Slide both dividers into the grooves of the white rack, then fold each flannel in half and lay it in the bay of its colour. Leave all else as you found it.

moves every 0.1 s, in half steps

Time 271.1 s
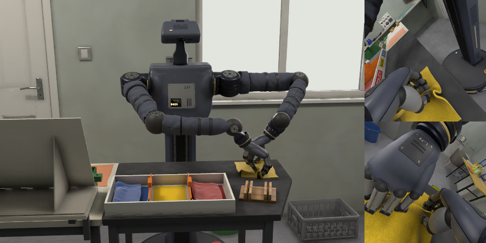C514 R576662671501600500600499494004t517543620i521561624m504564624r487562622l472564609e472610674 L577662699500600501600500494004t516456619i521438624m504437624r487438622l472436610e635583757

Rt500507498i500491498m500496500r500497500 Lt501490496i500511497m500505499r500503500
Rt501511496i500489497m500495499 Lt502486494i500513496m500506498l500502500
Rt502517492i499485495m500493498r500498500l501498500 Lt502483492i500515495m500507498r500503500l500502500
Rt502518491i499484494r500498500 Lt502483492i499516495l500502500
Rt502519491i499483494m501494498r500498500l500497500 Lt502483491m501507498r500503500l500502500
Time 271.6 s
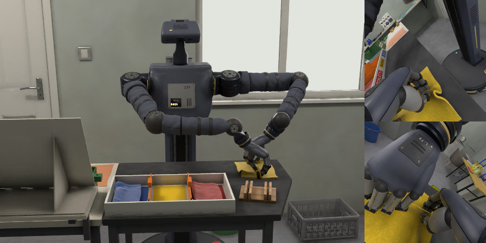C514 R576662671501600500600499494000t517545620i521561625m504559624r487558622l473560609e472610674 L576662699500600501600500494000t517455620i521439624m504440624r487441622l473439610e635583757

Rt502520490m501494498r500498500 Lt502482491i499517494l500502500
Ri499482493 Lt502481491m501507498r501503500l500502500
Rt502521490i499481493m500493498r500498500l500498500 Li499518494l500502500
Lt502481490m500507497l500502500
Rt502521489r500498500 Lt502480490i499519493m500508497r500502500
Rt502522489i500480493m500493497r500498500l500499500 Lm500508497r500502500l500502500
Rl500499500
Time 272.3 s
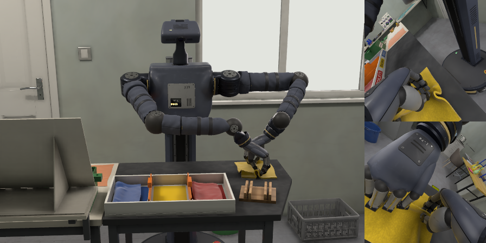C514 R576662671501600500600499494000t517545621i521560626m504558624r487554622l472557609e472610674 L576662699500600501600500494000t516454621i520440625m504442624r488444622l472443610e635583757

Ri500480492m501492497 L502504498t503479489i500519492m500508497r500502499
R500500498t502523488i499479492m501492497r500499500l500498500 L502502498r500502499
R500496498r500499500 L502496498l500501500
R500486498 L502488498i499520493m501508497r500502500
R500478498t502524488r500499500 L500480500t502479489
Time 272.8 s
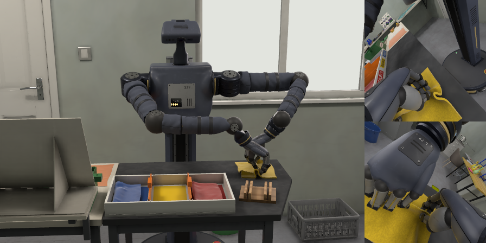C514 R576660671501600500600499494000t518544621i523559626m504557625r487553622l472554609e472609674 L577660699500600501600500494000t517454621i521440626m504443624r488446622l472445610e635583757

R498472498m500492496 L498476500t502478489
R498472498i497479491r500499500 L498474498i498520492m500508497r500502500l500501500
R498472496l501499500 L498474498t502477488l500502500
R496476494t501524487 L498476498t502477488i499521491m500508496r500502499
R496482496 L498484500m501508496
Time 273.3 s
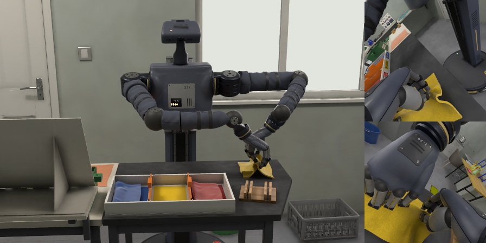C514 R575653670501600500600499495000t517545622i522560626m504557625r487552622l473554609e471606672 L576654698500600500600500494000t517455621i522441626m503444625r487447622l472447610e635582759

R498488498 L498490500
L498494500t502476487r500502500
hold
R500500498
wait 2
R500498498 L500496500
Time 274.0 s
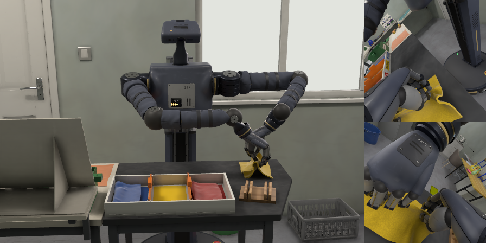C514 R575652670501600500600499495000t517545622i522560626m504557625r487552622l473553609e471605672 L576653698500600500600500494000t517455621i525442626m504444625r487448622l472447610e635582759

R500494498 L500492500
R498486498 L500486498
R498480498 L500480498
R496476496e498480494 L498474498
R496472494 L494470496
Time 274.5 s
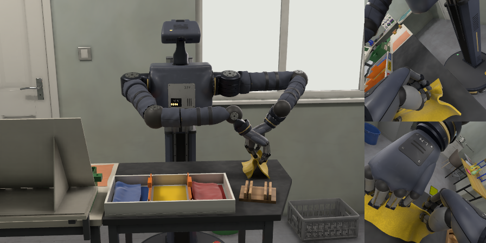C514 R575648669501600500600499495000t517545622i522560626m504557625r487552622l473553609e471602671 L576648697500600500600500494000t518455621i525442626m504444625r487448622l472447610e635581760

R494470494 L494468496
R494470494e496472492 L496470494
R494468494e497460490 L496470494
R494470494e494466492 L494470494
R492470494 L492472494
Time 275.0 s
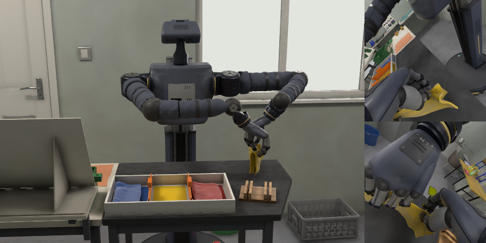C514 R574640668501600500600499494000t517545622i522560626m504557625r487552622l473553609e469595669 L575640696500600500600500494000t518455621i525442626m504444625r487448622l472447610e635582759

R488470491 L490472492
R488470491e488472493 L486472491
R488474491e488464493 L484474491
R488478491e490470494 L488478493e501504488
R490484494 L490484494
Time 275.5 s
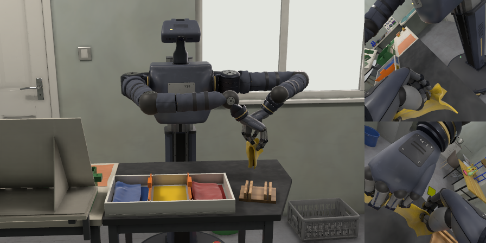C514 R571633666501600500600499494000t517545622i522560626m504557625r487552622l473553609e467588668 L572633694500600500600500494000t518455621i525442626m504445625r487449622l472447610e635582756

R494490496 L494490496
R496492496 L496492498
hold
hold
hold
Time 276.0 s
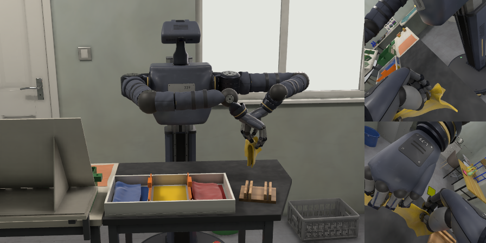C514 R570631665501600500600499494000t517545622i522560626m504557625r487552622l473553609e466587667 L571631693500600500600500494000t518455621i525442626m504445625r487449622l472447610e635583755

hold
hold
hold
hold
hold
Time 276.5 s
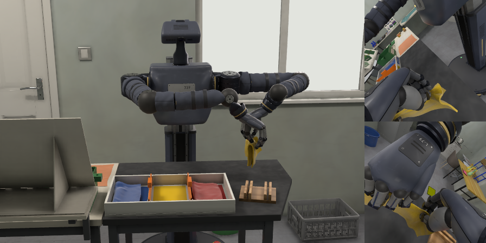C514 R570631665501600500600499494000t517545622i522560626m504557625r487552622l473553609e466587667 L571632693500600501600500494000t518455621i525442626m504445625r487449622l472447610e635583755

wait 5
R496500498 L498498500
R494498496 L494498498
R490496494 L490496496
R486492491 L486494493
R483490489 L480490491
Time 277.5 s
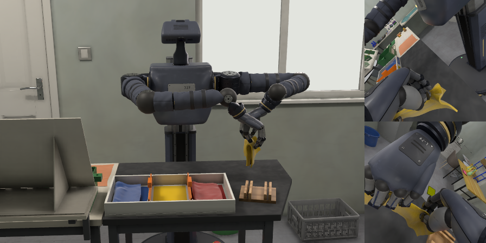C514 R568631664501600500600499495000t517545622i522560626m504557625r487552622l473553609e464587667 L569631692500600501600500494000t518455621i525442626m504445625r487449622l472447610e635583753

R479488487 L477488489
R473488485 L473488485498498500500
R467486482e472478491 L469488482
R463486476e466468492 L465486480e499506480
R461484474500498500500e464478492 L461484476e497504448
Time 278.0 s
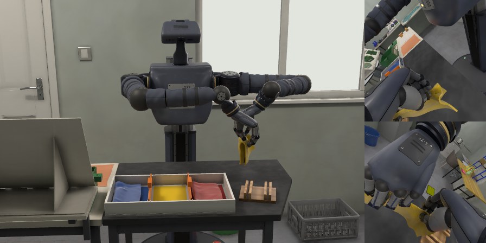C514 R561627659501600500600499494000t517545622i522560626m504557625r487552622l473553609e457583665 L562627687500600499600500495000t518455621i525442626m504445625r487449622l472447610e635584744

R459488470e464494494 L457488472502498500500e493504440
R458492466e466502494 L456490468
R460494466502498500500e468502496 L458492466
R460494466e470502496 L458494466500498500500
R460494464500498500500 L458496464
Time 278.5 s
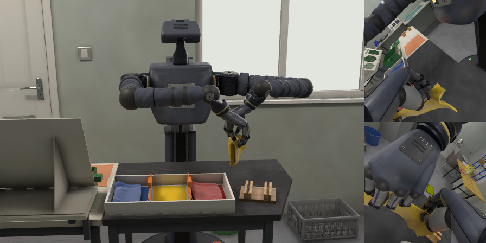C514 R550625651501600501600499496000t517545622i522560626m504557625r487552622l473553609e447582664 L551625679500600501600500496000t518455621i525442626m504445625r487448622l472447610e632586728

R460494462 L458494462
R460496458500498502500 L458494460500498500500
R460498456500496502500 L460496458
R462498456 L460498456498498500500
R464498456500498500500 L460498456498496500500e473494449
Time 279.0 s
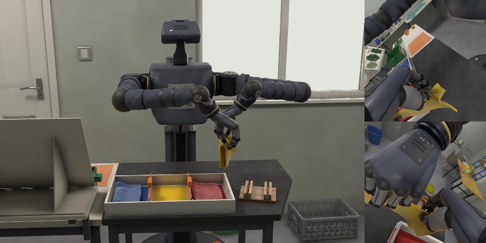C514 R539624640500600500600500499000t517545622i522560626m504557625r487552622l473553609e441584663 L540624668500600500600500498000t518455621i525442626m504445625r487448622l472447610e625587712

R464498454 L462498456
R466498454500498500500e490500499 L462496454500498500500
R468498454 L462498452
R468498454500498500500 L464500452500498500500
R470500454500498500500 L466500452
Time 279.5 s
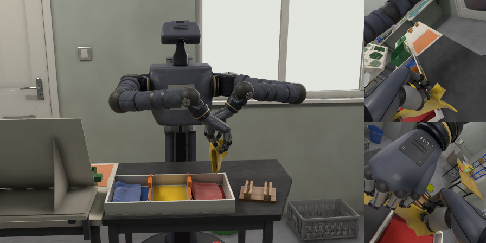C514 R530623628501600500600499500000t517545622i522560626m504557625r487552622l473553609e438585663 L530623655500600501600500500000t518455621i525442626m504445625r487449622l472447610e616586698

R472500451500498500500 L469500448498496500500
R473500449500498500500 L471502446
R475500447500498500500 L471502446
R477500449 L470504450500498502500
R476500453498498502500 L472504453
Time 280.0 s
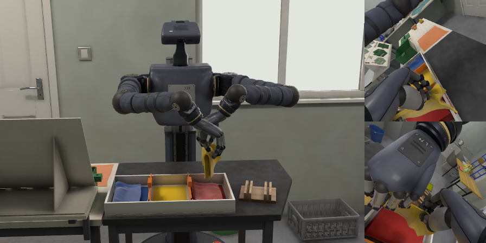C514 R523624614501600501600499502000t517545622i522560626m504557625r487552622l473553609e442586663 L522624641500600501600500502000t518455621i525442626m504445625r487449622l472447610e606587688

R476502457498496502500 L474504457498498500500
R478506461 L478504463498498500500
R482516467500498500500 L482514467e473496481
R483524473 L483526473500498500500e477502485
R487530481 L485530481
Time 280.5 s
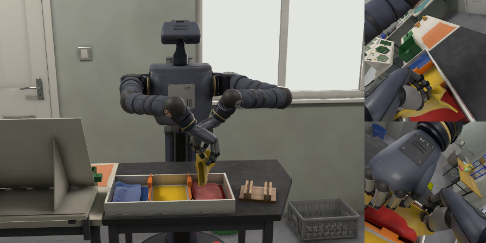C514 R518627604501600501600499504000t517545622i522560626m504557625r487552622l473553609e450586664 L516627631500600501600500504000t517455621i525442626m504445625r487449622l472447610e597587682

R489528489 L486528491
R488524495 L488524497
R488522497 L490522501
R492520500 L492518502
R494516500 L492516500
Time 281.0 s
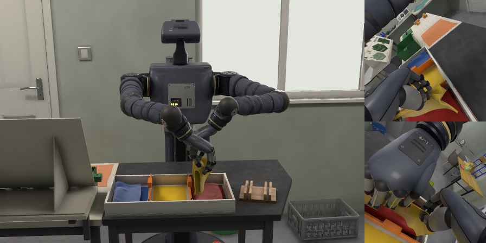C514 R515634602500600500600500504000t517545622i522560626m504557625r487552622l473553609e449589664 L513633630500600500600500504000t517455621i525442626m504445625r487449622l472447610e595591681

R490512499 L488514499
R482512499 L484514501
R478512501 L480512501
R478510501 L478512501
R480510499 L478510501
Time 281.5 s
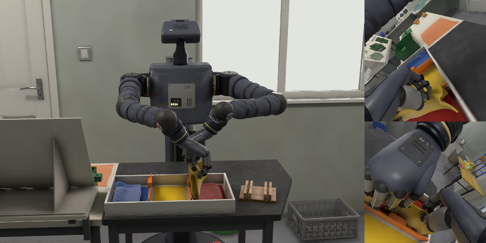C514 R510637602500600500600500504000t517545622i522560626m504557625r487552622l473553609e444592664 L508637630500600500600500504000t517455621i525442626m504445625r487449622l472447610e592593679

R480510497 L480510501
R478510497 L480508501
R478508497 L478508501
R478508499 L476508501
R478508501 L476510501
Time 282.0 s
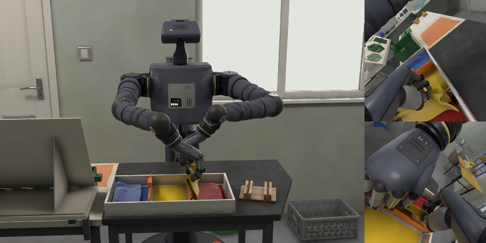C514 R505640602500600500600500504000t517545622i522560626m504557625r487552622l473553609e440594664 L503639630500600500600500504000t517455621i525442626m504445625r487449622l472447610e588594677

R478508499 L478510501
R480510499 L478510501
R478510499 L480510501
R476510499 L480510501
R476510497 L480510499e486496493
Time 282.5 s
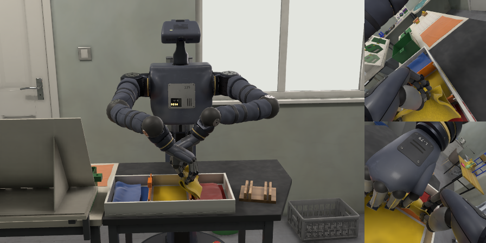C514 R499642602500600500600500504000t517545622i522560626m504557625r487552622l473553609e435596664 L497642630500600500600500504000t517455621i525442626m504445625r487449622l472447610e583595676

R478512497 L480512499
R480512497e488500501 L478510501
R480510499 L478512503
R480512497 L480512501
R482514497 L480514501
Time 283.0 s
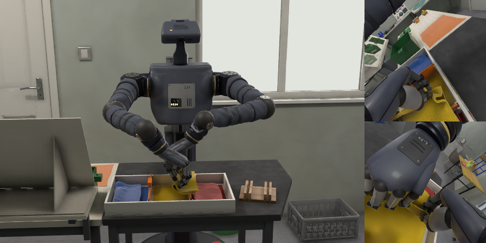C514 R493645601500600500600500504000t517545622i522560626m504557625r487552622l473553609e431597665 L491645629500600500600500504000t517455621i525442626m504445625r487449622l472447610e579596674

R482514497 L480514501
R480514499 L480514501
R480514499 L482514501
R482512499 L484514501
R484512499 L486512501
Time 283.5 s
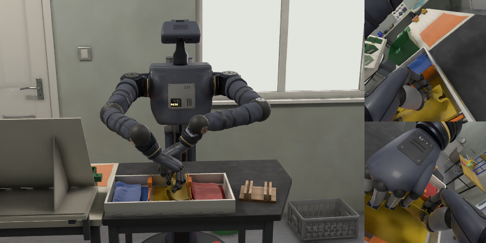C514 R488649601500600500600500504000t517545622i522560626m504557625r487552622l473553609e428599666 L486649629500600500600500504000t517455621i525442626m504445625r487449622l472447610e575598673

R486510499 L488512501
R490508499 L490510501
R492506500 L492506502
R496504500 L494502502
R498502500 L496502502
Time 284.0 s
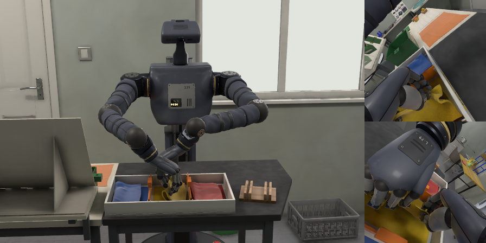C514 R486651601500600500600500504000t517545622i522560626m504557625r487552622l473553609e426600666 L484651629500600500600500504000t517455621i525442626m504445625r487449622l472447610e572599673

hold
hold
hold
R496498498 L498500498
R492500496 L496500496
R488500493 L492500496
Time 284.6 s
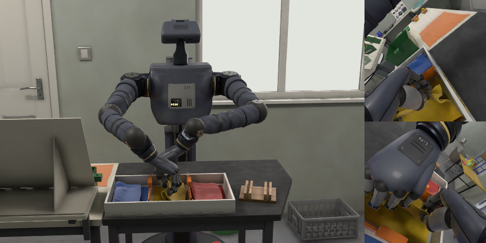C514 R485652600500600500600500504000t517545622i522560626m504557625r487552622l473553609e426600666 L483652628500600500600500504000t517455621i525442626m504445625r487449622l472447610e571599672

R490500494 L492498496t502476488i495519492
R492500496t500516493i498483494m500495498r500502500l499502500 L494498498t501484492i495515494m500505497r500499499l500498500
R494498500t499500499i499493497m500500499r500506500l500506500 L494498500t499500499i496506497m500499499r500494499l500495500
R492498500t498486503i499503499m500506501r501507499l498511500 L494498500t498513502i498497499m500494500r500490499l500491500
R494496500t498488503i499501499m500504501r500507500l501507500 L494496500t499513503i498498499m500495501l500495499
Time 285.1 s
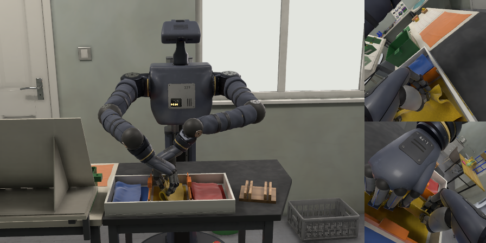C514 R483651600500600500600500504002t517542622i522560626m504559625r487557622l472559609e426600666 L481651628500600501600500504001t515458622i522442625m504443624r487443621l472442610e569599672

R494494500t498482503i499507500m500509501r500509500l500508500 L494492500t499516503i499493500m500492501r500492500l500491500
R494494502t499492501i500504500m500503500r500506500 L496490500t500509502m500495501
R494490502t500493500i500506500m500506500r500508500l500508500 L496488500t500505500i500495500m500495500r500495500l500493500
R494486502t500499500i500502500m500501500r500503500l500503500 L494484500t500502500l500496500
R492482500t500497500i500504500m500504500r500505500l500505500 L494480500i500497501m500498500r500497500l500497500
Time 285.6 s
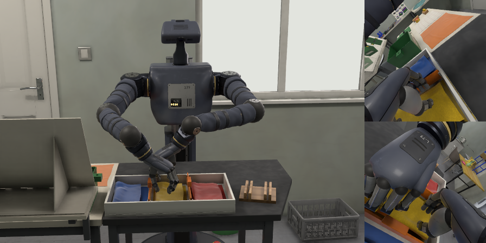C514 R481649600500600500600500504026t515526625i521567625m504567626r487568621l472569609e425599666 L480649628500600500600500504023t515472624i521435625m504434625r487434621l472432609e568598672

R492480502 L494478500t500503500i500497500m500497500r500497500l500496500
R494472502t500496500i500504500m500504500r500504500l500504500 L494472500
R498466502t500498500r500502500 L496466500t500503500i500497500m500497500r500497500l500497500
R500462500t500497500i500503500m500503500r500503500l500503500 L498464502m500498500
R502460500i500502500 L500466502t500504500i500496500m500496500r500496500l500497500
